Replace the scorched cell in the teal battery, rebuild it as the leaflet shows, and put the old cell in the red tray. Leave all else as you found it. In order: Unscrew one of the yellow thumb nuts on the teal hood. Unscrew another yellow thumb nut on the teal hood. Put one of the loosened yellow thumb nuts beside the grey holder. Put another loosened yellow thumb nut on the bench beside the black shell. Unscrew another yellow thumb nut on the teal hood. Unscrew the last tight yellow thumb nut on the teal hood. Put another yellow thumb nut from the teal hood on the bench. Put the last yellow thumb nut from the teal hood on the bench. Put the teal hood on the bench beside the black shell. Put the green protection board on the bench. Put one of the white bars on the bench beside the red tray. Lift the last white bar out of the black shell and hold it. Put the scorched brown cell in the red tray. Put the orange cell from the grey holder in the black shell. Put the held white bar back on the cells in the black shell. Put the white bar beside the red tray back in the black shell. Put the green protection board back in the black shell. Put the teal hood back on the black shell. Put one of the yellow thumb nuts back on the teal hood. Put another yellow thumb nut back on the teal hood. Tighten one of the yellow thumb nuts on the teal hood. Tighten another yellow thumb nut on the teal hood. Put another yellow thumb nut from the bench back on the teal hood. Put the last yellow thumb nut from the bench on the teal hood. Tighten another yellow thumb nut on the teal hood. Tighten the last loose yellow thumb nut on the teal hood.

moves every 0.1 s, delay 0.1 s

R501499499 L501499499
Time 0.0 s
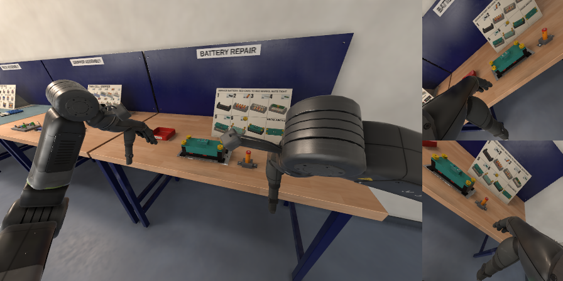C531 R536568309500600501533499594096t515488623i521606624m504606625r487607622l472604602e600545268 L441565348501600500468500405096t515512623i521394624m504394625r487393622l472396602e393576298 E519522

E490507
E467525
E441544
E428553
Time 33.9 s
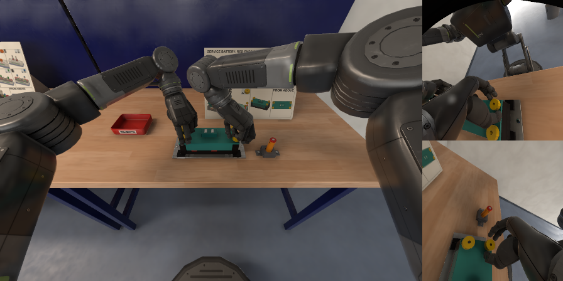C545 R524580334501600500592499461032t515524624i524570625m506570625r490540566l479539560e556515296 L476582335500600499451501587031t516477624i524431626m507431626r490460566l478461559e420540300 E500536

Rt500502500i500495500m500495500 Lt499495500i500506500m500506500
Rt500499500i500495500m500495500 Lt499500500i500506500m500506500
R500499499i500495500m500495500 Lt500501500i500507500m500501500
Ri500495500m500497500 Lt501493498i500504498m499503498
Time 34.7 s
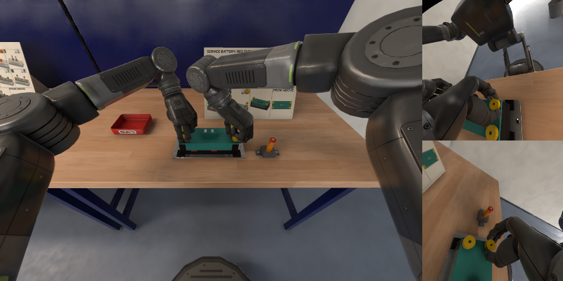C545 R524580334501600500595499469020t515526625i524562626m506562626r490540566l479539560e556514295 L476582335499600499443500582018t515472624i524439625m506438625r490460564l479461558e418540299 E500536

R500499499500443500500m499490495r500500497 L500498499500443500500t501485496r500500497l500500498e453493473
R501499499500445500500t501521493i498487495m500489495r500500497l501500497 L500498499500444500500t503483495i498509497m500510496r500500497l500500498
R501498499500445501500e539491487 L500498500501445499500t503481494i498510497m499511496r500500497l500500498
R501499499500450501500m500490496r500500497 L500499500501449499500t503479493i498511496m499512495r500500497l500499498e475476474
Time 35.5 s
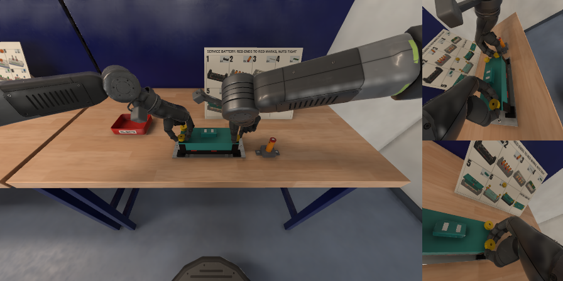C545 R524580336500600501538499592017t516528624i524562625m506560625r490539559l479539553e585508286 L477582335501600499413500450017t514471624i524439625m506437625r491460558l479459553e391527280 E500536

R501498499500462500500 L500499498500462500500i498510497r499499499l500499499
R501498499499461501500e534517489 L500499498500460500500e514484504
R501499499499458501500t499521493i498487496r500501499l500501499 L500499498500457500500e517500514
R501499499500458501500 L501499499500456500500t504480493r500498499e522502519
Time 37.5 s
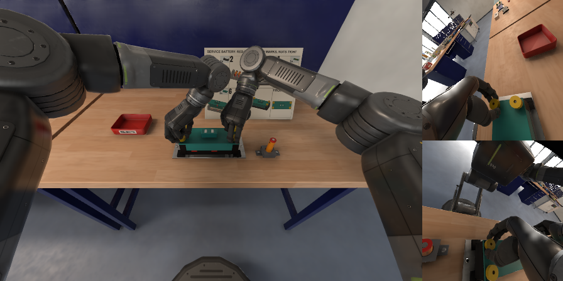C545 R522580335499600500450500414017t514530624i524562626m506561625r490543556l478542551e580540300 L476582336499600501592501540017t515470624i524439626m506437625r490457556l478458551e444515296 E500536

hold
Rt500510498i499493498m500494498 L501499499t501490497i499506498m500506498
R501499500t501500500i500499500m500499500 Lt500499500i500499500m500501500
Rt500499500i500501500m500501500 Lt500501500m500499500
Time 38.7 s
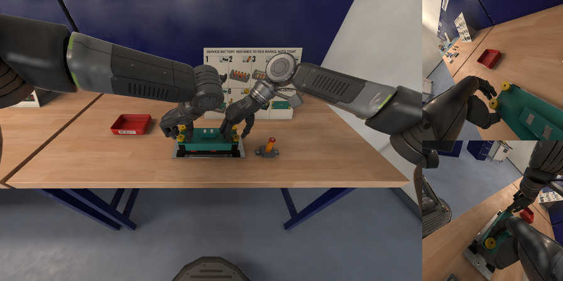C545 R522580337500600501401500489036t514523624i523573625m506573625r490542559l478540554e602538289 L476582337500600501585501448034t515478624i523428625m506428625r490460560l479461554e430508291 E500536

R499499498499546501500r500500502l500500502 L499499499500545500500i500501500r500500502l501500502e460503487
R499499499499543501500i500498500r500500502 L499499499500541500500r500500502
R500498499500542501500r500500502 L499499499500540499500m501500500
R500499499500540500500r500500502l501500501 L499500499500539499500r500500502l500500502e463515488
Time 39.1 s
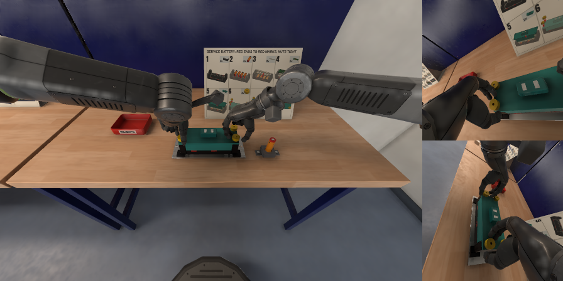C545 R523580337499600500417499555034t515522624i523572625m506572625r490541563l478540558e608525281 L477582336500600501533501405034t515478624i524429626m506428626r490459563l479461557e413508286 E500536

R499499499500541500500l501500501 L499500499500540500500r500500502
R499499499500543500500r500500502e482491509 L499500499500542500500r500500502l500500502
R499499500500544500500r500499501l500499501e482505517 L499500499500544500500r500500502
R500500500500544500500 L499500500500543499500
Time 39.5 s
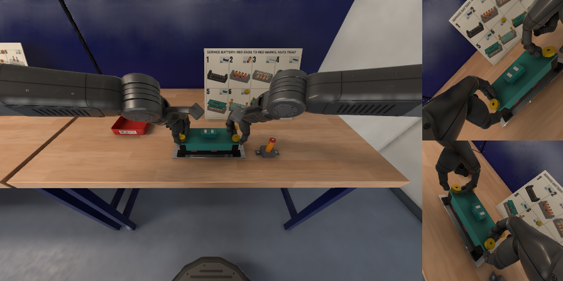C545 R523580337499600501462499593034t515522624i524571625m506572625r490541565l479540559e604516280 L477582336500600500474500403034t515478624i524429626m507429625r490460565l479461559e399516281 E500536

R501500500500543500500 L500499500500542499500
R501499499500541499500 L500499499500540500500
R500499499499541499500 L500499499500540500500
R500499499499542500500e458490513 L499499499499542500500
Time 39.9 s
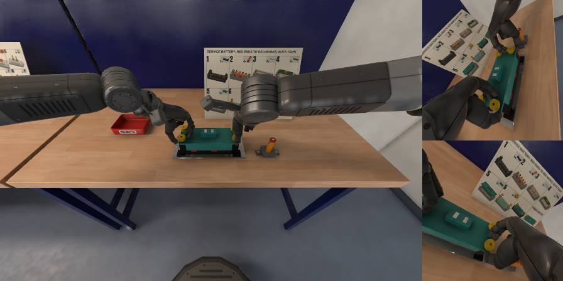C545 R524580337499600502522499598034t515522624i524571625m506572625r490540566l478539560e592514286 L477582335501600500423500436034t515478624i524429626m507429626r490460566l479461560e391525279 E500536

R500500499499544500500e456490511 L500499500500545500500
R500499500499548500500e454493510 L501499500500548500500
R500499499499552500500 L501499499500552500500
R501499499500556499500 L501499499500556500500
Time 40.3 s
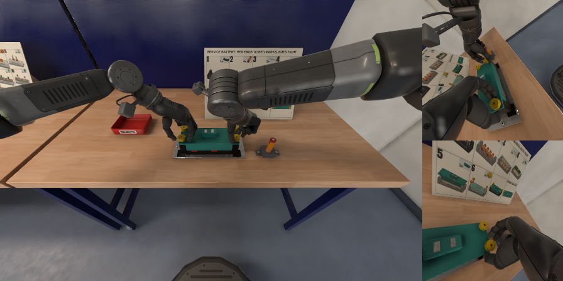C545 R525580336500600501576500565034t515522624i524571625m506572625r490540566l478539560e575510291 L477582335500600499400500494034t515478624i524429626m507429626r490460566l479461560e395535286 E500536

R501500498500556499500e464512511 L501499499500557501500e546507528
R500500498500557500500e465508507 L502499498500558501500
R501499498500551501500e473507505 L502498498500551501500
R501498498500531500500 L501499498500532501500
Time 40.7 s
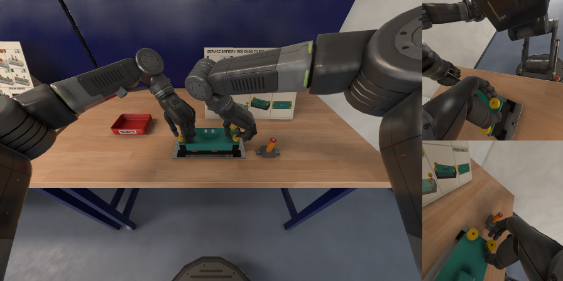C545 R524580335501600501599499487034t515522624i524571625m506572625r490540566l478539560e560514295 L476582335500600499428501570034t515478624i524429626m507429626r490460566l479461560e413540297 E500536

hold
R500499499500501500500
hold
Rt500503500i500498500m500497500 Lt500497500i500504500m500504500
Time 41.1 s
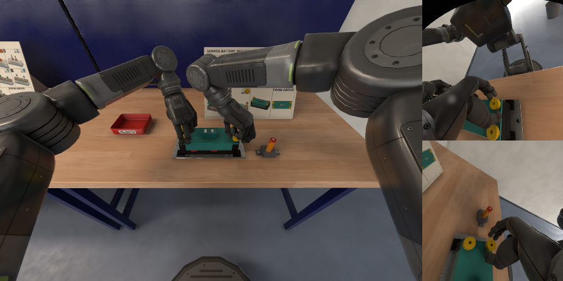C545 R524580334501600500592499461034t515522624i524571625m506572625r490540566l478539560e556515295 L476582335500600499450501587034t515478624i524429626m507429626r490460566l479461560e420540300 E500536

R501499499t500504500i500496500m500495500 Lt500495500i500506500m500506500
R501499498t500504500 L501498500i500506500
Rt500504500i500496500m500495500 Lt500496500i500506500m500506500
R501499498t500504500i500496500m500495500 Lt500496500i500506500m500506500
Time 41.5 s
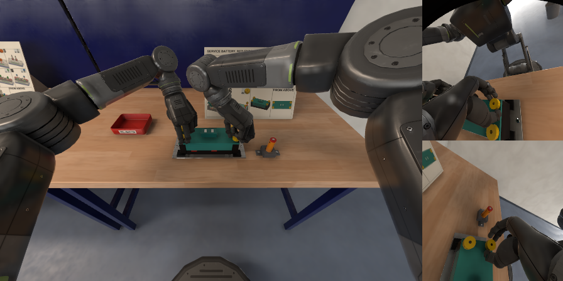C545 R524580334501600500592499461027t515526624i524568625m506567625r490540566l478539560e556515295 L476582335499600499450500587025t515474624i524434626m507434626r490460566l479461560e420540300 E500536

Rt500504500i500496500m500495500 L500500498t500496500i500501500m500506500
Rt500499500i500496500m500495500 Lt500499500i499503499m500502499
Ri500496500m501500500 L500500499t501491497i499506498m499505497r500500499l500500499
R501499500500495500500i500496501 L501500500500495500500t502483495i498510497m499508496r500500497l500500497
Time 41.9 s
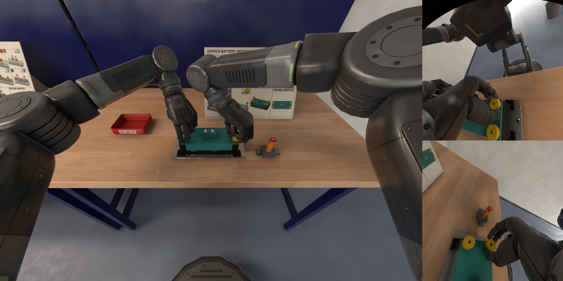C545 R524580334501600500592499461021t515527625i524563625m506563626r490540566l478539560e556515296 L476582335499600499450500587021t515472625i524436626m507437626r490460566l479461560e420540300 E500536

R501499500500475500500i500496500 L501500500500475500500t502482494i499510497m499509496l501500497
R500499499500455500500t500508499i500499499m500496499 L500499499501455500500t501486496i499508497m500507497r500500497e459499483
R500498498500445500500t501515496i499496497m499492497r500500497l501501498e524484490 L499499499501445500500t501485495i499510497m500507497r500500497l501499497
R500498498500443500500t501522494i498493497m499489496 L500499499501442500500t502483495i498511497m500508497
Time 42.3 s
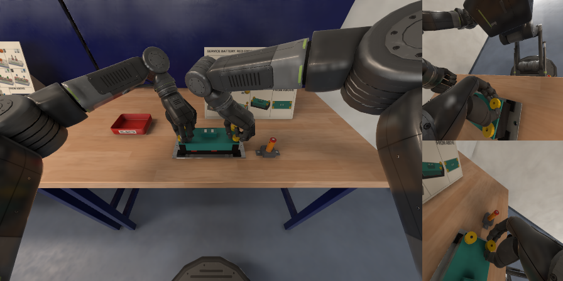C545 R524580335501600500600499494021t516526625i524561626m507563625r490540566l478539560e560512294 L476582335499600499424500566018t515471624i524437626m506438625r490460563l479461557e412540297 E500536

R500498499500445500500t500521493i498490497m499489496r500500497l501501497e536489488 L500499499501444499500t503481494i498511497m499510496r500500497e459490471
R501498499500446501500r500500497l501500497 L500500499501445499500r500500497l500500498e468482472
R501498498500450501500 L501499499500450499500l500500498e478474475
R501498498501455501500m500489495r500500497l500500498 L501499498500454499500r500499497l500500498
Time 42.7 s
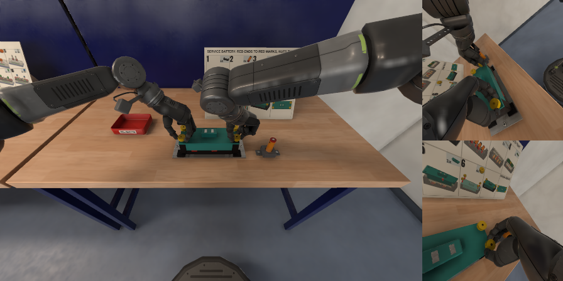C545 R524580336501600500573499568017t517529624i523561625m506561625r490540562l479540556e574507289 L477582335499600499401499490018t514470624i524438626m506438625r490460560l479460554e395535286 E500536

R501499499501459500500t498519494i498489496r500501497l500500498e539509490 L501499498501458499500
R501498499500459500500 L501499498501459500500
R501498499500460501500r500501497l500501498e536513488 L501499498500460500500t504480493i498511496r499499499l500499499e512468494
R501499499500460501500 L501499498500460500500e515478501
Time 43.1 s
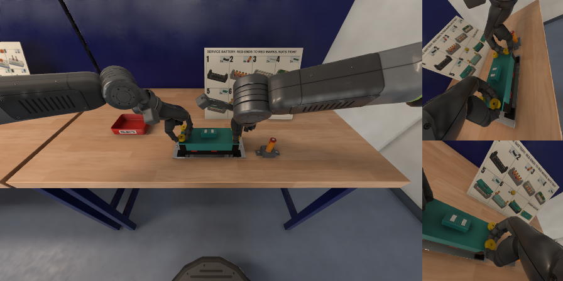C545 R524580336501600501517499598017t517529624i523561625m506561625r490541559l479540554e591510285 L477582336501600500426500432018t514471624i524438626m506438625r491459557l479460552e392523279 E500536

R501498499500458501500 L501499498500458501500e519485508
R501498499500456501500r500501499l500501498 L501499498501455501500m500509496r500499499l500499499
R501499499500457501500 L502499498501456501500
R501499499500460501500 L502499499500459501500
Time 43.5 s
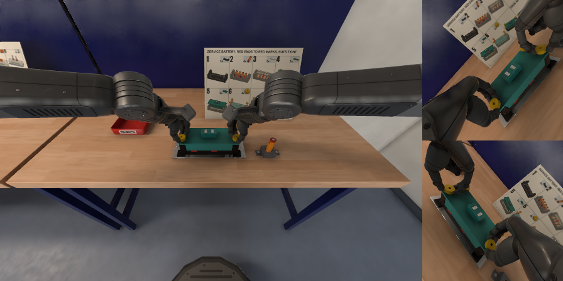C545 R523580337500600501457499590017t516529624i523561625m506561625r490541557l478541552e604517280 L477582336501600500479500402017t514470624i524438625m506438625r490458556l478459551e399514280 E500536

R502499499499461501500i499490497r500501499 L501499499500460500500e538485514
R502499500499460500500 L501499499500459501500
R502500500499459500500 L501499499500458501500
R502500500499456501500 L501499500500456501500e543495514
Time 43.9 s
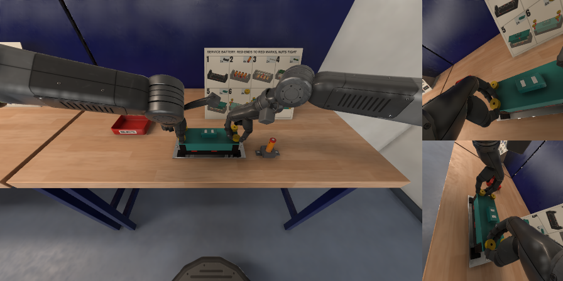C545 R522580337500600501414499551017t516530624i524561625m506562625r490542556l478541551e609528281 L477582336501600501537501407017t514471624i524438625m506438625r490457556l478458551e414509286 E500536

R502500500499451501500 L501499500499451500500
R502500500499447500500 L501499500499447500500t506480494m500508497e546503514
R501500500499445499500 L501499500500444501500
R501499500499443499500e452507527 L501499500500442501500
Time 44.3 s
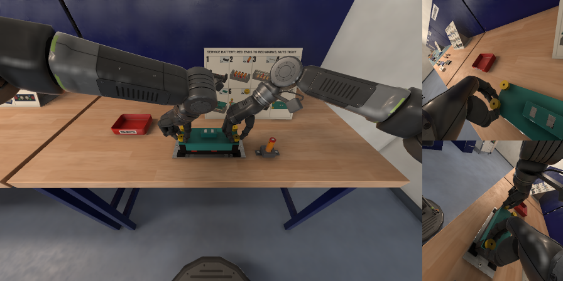C545 R522580336499600501401499484017t516530624i524562625m507562626r490542556l478541551e602539290 L476582337501600501588500452018t513471624i524438625m506438625r490457556l478458551e431508291 E500536

R501499500499443500500 L501500499499443500500
R501499499499450500500 L501500499499450500500
R500499499499471499500 L501499499499471500500
L501499499500490500500
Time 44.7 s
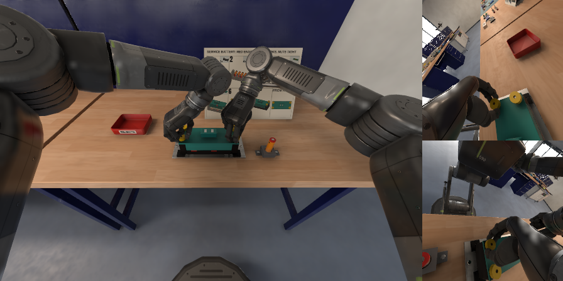C545 R522580335498600500442499418017t515530624i524561625m507562626r490542556l478541551e582541300 L476582336499600501595501530018t514471624i524438625m506438625r490457556l478458551e443514296 E500536

R501498499499499499500
hold
R500499499
Rt500512497i499494498m499491497 Lt503487497i498508498m500506498
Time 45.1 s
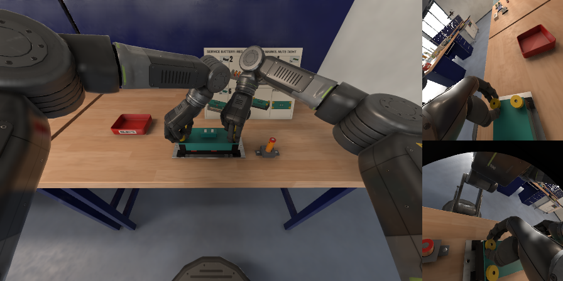C545 R522580335499600499450499413017t514530624i524561625m507562626r490542556l478541551e579541301 L476582336499600502592501539018t515470624i524438625m506438625r490457556l478458551e443515297 E500536

Rt500503499i500499499m500498499 Lt501497499i500502499m500501499
Rt500499500i500501500m500501500 Lt500501500i500499500m500499500
R501499500t500499500i500502500m501502500 Lt500501500i500499500m500499500
R501499499500507500500t500499500i500502500m500502500e506497498 L500500499499507500500t500502500i500498500m500498500
R500499499501528500500t500498500i500502500m500502500 L500500499499527500500t500502500i500498500m500498500e494491495
R500499499501547500500t500494500i500508500m500507500r500499502l500499501 L500500499500547500500t501507500i500493500m500492500r500501502l500501501
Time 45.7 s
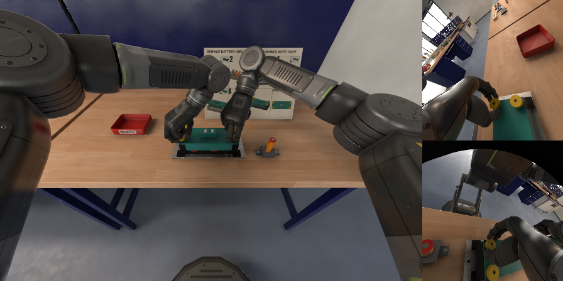C545 R522580335500600499447499415021t514528624i525563625m507565626r490542556l478541551e580541300 L476582336499600501594501535022t514473624i525435626m506436625r490457556l478458551e443515296 E500536

R500498498500555500500i499509500m500507499r500497503l501498505 L501498498500555500500t501505500r500503503l501503503
R499499499500557501500t501496500r500498506l500499504e546494475 L500498498500556500500t501503500i499495500m500495500r500502506l500501504e469487488
R499499499500556501500i499502500m500501500r500499504l500499503 L499497499500555500500r500501504l500501503
R499498499500554501500r500500503l500499504e531479474 L499498499500553500500r500500503l500501506e461494486
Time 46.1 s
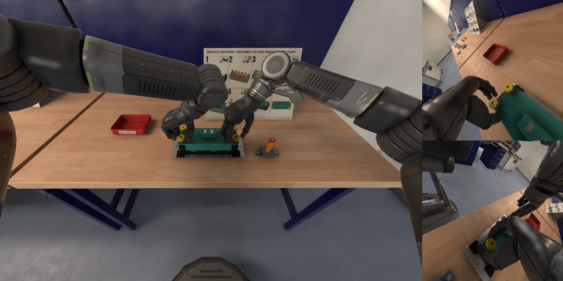C545 R522580336500600500403500474035t514523624i524572625m506572625r490540559l478540554e598539292 L476583336500600501592501462034t515478624i524429626m506429625r490460559l478460553e433509292 E500536

R498498499500550501500m500499500r500500502l501499504e521470476 L499498499500549500500r500500502
R498498499501545501500i500499500r500500502l501500504 L499499498500544500500r500500502
R499498499501542501500r500500502 L499499499500541500500r500500502
R499499499500540501500r500500502 L499500499500540500500r500500502
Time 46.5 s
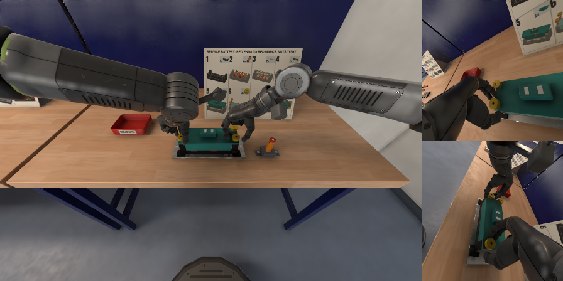C545 R522580337500600500411500545034t515522624i524572625m506571625r490540563l479539559e608528282 L477582336500600501544501410034t515478624i524428626m506429625r490460563l478461559e417508287 E500536

R499499499500540500500r500500502 L499499499500539499500r500500502e464514487
R499499498500541500500e483477501 L499499499500540499500r500500502
R499498498500544500500e480484507 L499499499500543500500
R499499499500545500500 L499500499499545500500
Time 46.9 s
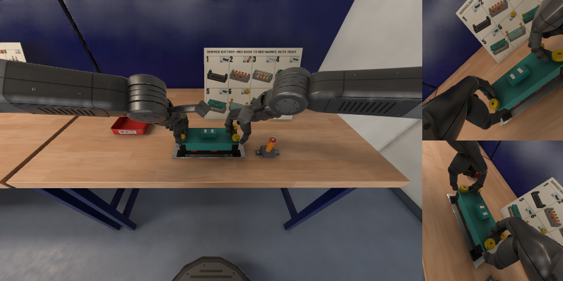C545 R523580337499600500450499587034t515522624i524571625m506571625r490540565l479539560e605517279 L477582336501600501487501401034t515478624i524428626m506429625r490460565l478461559e402513282 E500536

R499498499500543500500 L499499500499543499500
R500499499500542500500e464484512 L499499500500540499500
R500499499500541499500 L500499500500539499500
R501499499500541499500e460487511 L500499500500540500500
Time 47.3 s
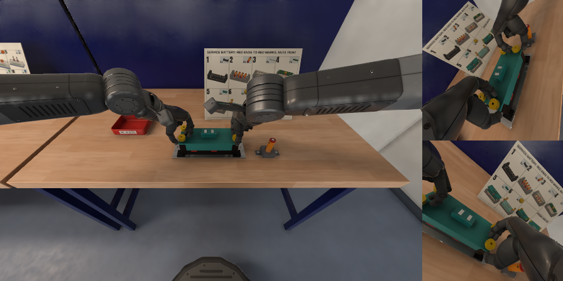C545 R524580337499600501511499599034t515522624i524571625m506571625r490540565l479539560e593511284 L477582336500600500431500428034t515478624i524428626m506429625r490460566l478461559e392523279 E500536

R501499499499542500500 L500499500500542500500
R500499499499545500500 L500499499500545500500
R500500499499549500500e457501513 L500500499500549500500
R500500499500553500500 L501500499500554500500
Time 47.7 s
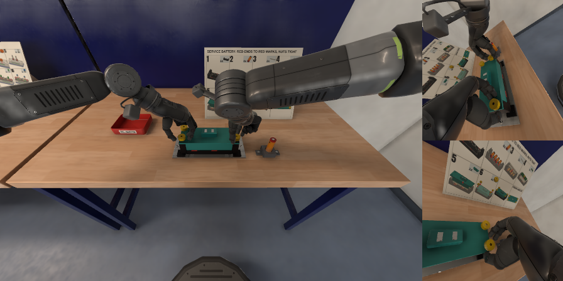C545 R524579336500600501566499575034t515522624i524571625m506571625r490540565l479539560e577507289 L477582335500600499402500480034t515478624i524428626m506429625r490460566l478461559e393534284 E500536

R500499499500555500500e460509512 L501499499500556500500
R501499499499557500500 L502499499500558501500
R501499498499557500500 L502499499500557501500e554503528
R501500498500548500500 L502500499500548501500
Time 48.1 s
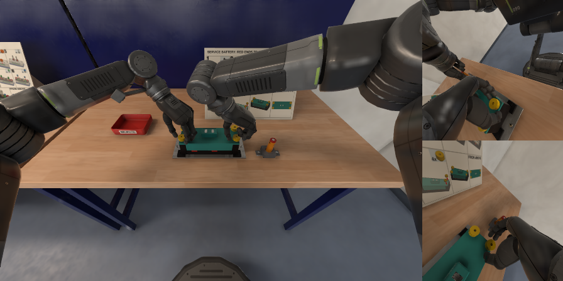C545 R524580335500600501600500504034t515522624i524571625m506571625r490540565l479539560e561511294 L476582335501600500418501557034t515478624i524428626m506429625r490460566l478461559e408541295 E500536

R501500498500526500500 L501498499500527502500
R500499498500508500500 L500498498500509502500
hold
hold
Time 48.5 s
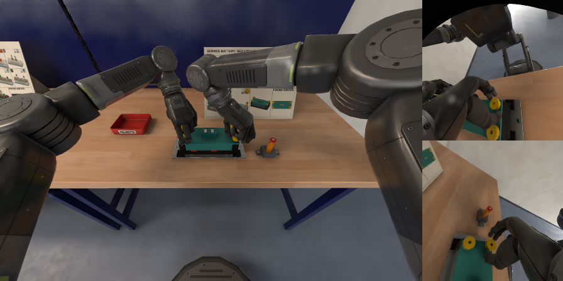C545 R524580334501600500592499460034t515522624i524571625m506571625r490540565l479539560e556515296 L476582335500600499450501587034t515478624i524428626m506429625r490460566l478461559e420541300 E500536

hold
R501499500
R501499500
hold
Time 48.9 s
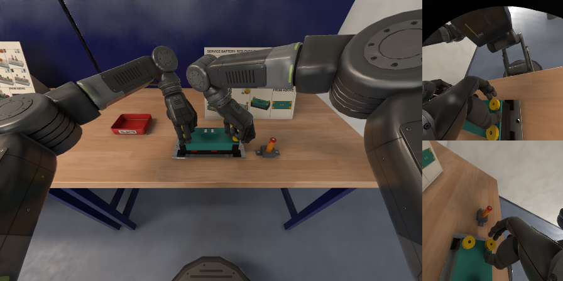C545 R524580334501600500592499461034t515522624i524571625m506571625r490540565l479539560e556515296 L476582335499600499450501587034t515478624i524428626m506429625r490460566l478461559e420541300 E500536

hold
Rt500501500i500498500m500499500 Li500502500m500502500
R501499499t500505500i500495500m500495500 Lt500496501i500506500m500505500
L501499499
Rt500504500i500495500m500495500 Lt500496500i500506500m500505500
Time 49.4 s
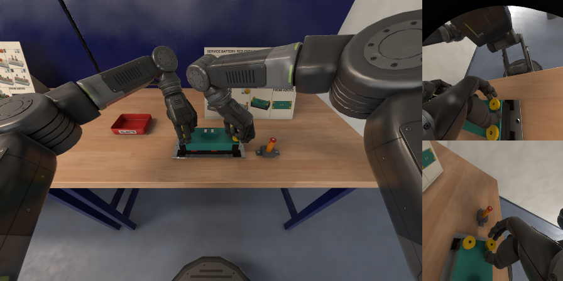C545 R524580334501600500592499461029t515525624i524568625m506568625r490540565l479539560e556515296 L476582335499600499450501587030t515476624i524432626m506432625r490460566l478461559e420541300 E500536

Rt500504500i500495500m500495500 Lt500495500i500506500m500505500
Rt500504500i500495500m500495500 Lt500494500i500506500m500505500
Rt500499500i500495500m500495500 Lt500498500i500506500m500505500
R501499499500496500500t500503499i500498499m500499499 L501499499500497500500i500502500m500501500
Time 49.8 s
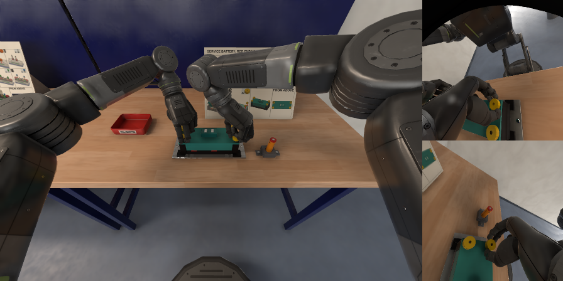C545 R524580334501600500592499461021t515527625i524563626m506564626r490540565l479539560e556515296 L476582335499600499450501587020t515472625i524437626m506437626r490460566l478461559e420541300 E500536

R501499499500477500500t501512497i499495498m500496498r500501499l500500498e505491495 L501499499501477500500t500490497i499505498m500504498r500500499e480498492
R500499499500456500500t502521494i499493497m499493496r500500497 L500500499501456500500t501481495i498508497m499506497r500500497l501499498
R500499499500446500500t502522493i499492497m499491496l501500497 L499499499500445500500t502479493i498510496m499508496l501499497e452495476
R501499499500444500500t501521493i499491497r500500497e531486489 L500498499500443499500t504479493i498512496m499509496r500500497
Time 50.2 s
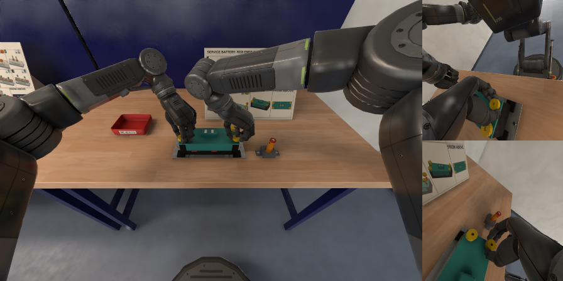C545 R524580335501600500600499503018t516530624i524562625m506563625r490540564l479539558e560512294 L477583335499600499419500559018t513471624i524438626m506438625r490460564l479461558e412540297 E500536

R502498499501444501500m500491496r500500497l501501497 L501498499501444499500t505479493m500510496r500500497l501499498
R502498499500446500500m500491497e540494488 L501498498501446499500r500500497l501499498
R502499499500451500500i498491497r500500497l500500498 L501498499500450499500r500500497l500500498e477476475
R502498499500457500500t499520493r499500497l500500498 L501498499500456499500r500500497l500500498
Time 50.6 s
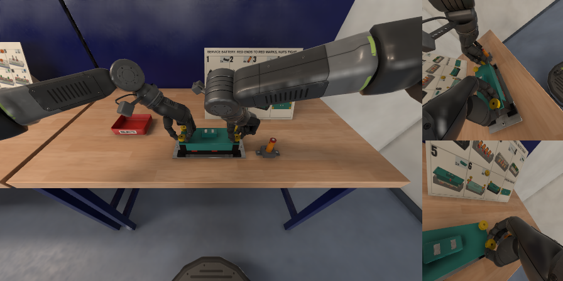C545 R524580336501600500567499574017t517530624i524561625m506562625r491540560l479540555e574507289 L477582335500600499401500483017t514470624i524438626m506439625r490460561l479460555e395536286 E500536

R503498499500459501500 L501498499501458500500
R502499499500460501500r500501498l500501498e539510488 L502498499501459500500r500499498l500499498e503468489
R502499499500461501500 L502498499500460500500
R502499500500460501500 L502498498500459500500
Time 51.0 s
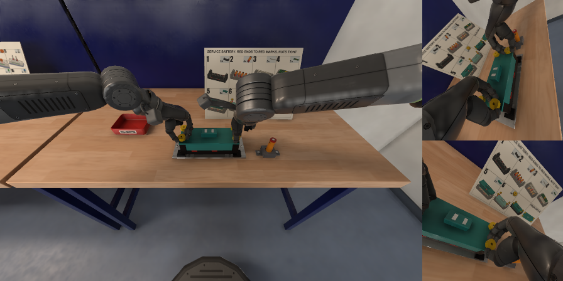C545 R524580336500600500514500599017t517530624i524562625m506562625r490540558l479540553e590510285 L477582336501600500429501430017t515471624i524438626m506439625r490460558l479459553e392523279 E500536

R502499500500458501500i498490497r499501499l500501499e534519489 L502499499500457500500i497512496m500508496r499499499l500499498e518485507
R502499499500456501500 L502499499500455500500
R502499499500457501500 L502498499500456500500
R502499500500458501500t498519494m500490496r500501499 L502498499500458501500r500499499
